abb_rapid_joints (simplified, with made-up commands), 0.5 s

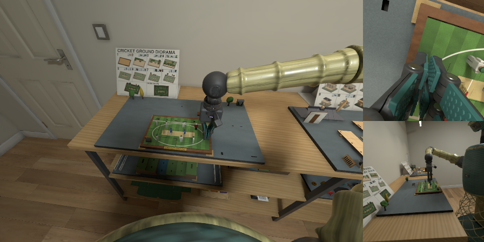R joints 128 51 59 132 -72 -75 -94, 533 -172 65, 0 0 -100, 24 97 0, 3. Torso joints 507. Base. Head -7 42. Camera 133 -11 512, 74 -9 -67, -12 -99 0
MoveAbsJ [128.5,51.0,58.8,132.1,-72.0,-75.1,-93.7], v10, fine, tool0;
g_MoveTo 3.4;
Set_torso [507.1];
Set_base [0.0,0.0,0.0];
Set_head [-7.0,42.0];

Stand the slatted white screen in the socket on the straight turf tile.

MoveAbsJ [128.4,50.9,58.5,132.2,-72.5,-74.7,-93.3], v10, fine, tool0;
g_MoveTo 17.3;
Set_head [-6.9,42.0];
